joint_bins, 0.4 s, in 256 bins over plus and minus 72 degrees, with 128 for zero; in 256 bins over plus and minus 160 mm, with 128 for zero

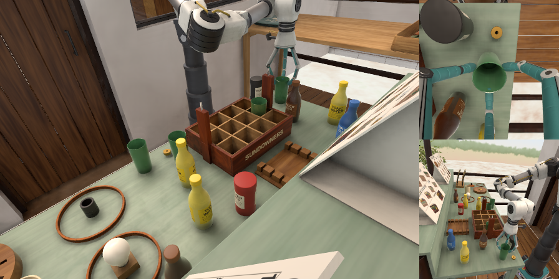R joints 58 33 -81 116 62 -94 40, 471 -52 101, 0 0 -100, 76 65 0, 51, tips 0 -32 199, 28 16 200, -28 17 200. Torso joints 490. Base. Camera 719 -1056 566, -43 67 -60, 87 48 -9

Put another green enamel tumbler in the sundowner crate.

129 128 129 129 129 127 128 52 128 131 127 123 126 126 133 125 126 128 128 128 128
